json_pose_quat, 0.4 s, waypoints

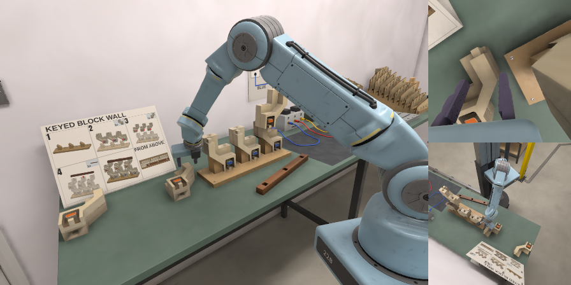R 448 -486 82, 4 -40 -92, -99 -11 0, 50. Camera 479 292 455, -13 -92 -37, -98 17 -8
{"arm": {"position": [0.448, -0.486, 0.082], "rotation": [0.137, 0.728, -0.655, 0.152], "gripper": 0.050}}

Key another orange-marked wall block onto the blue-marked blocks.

{"arm": {"position": [0.449, -0.487, 0.079], "rotation": [0.136, 0.731, -0.651, 0.153], "gripper": 0.047}}
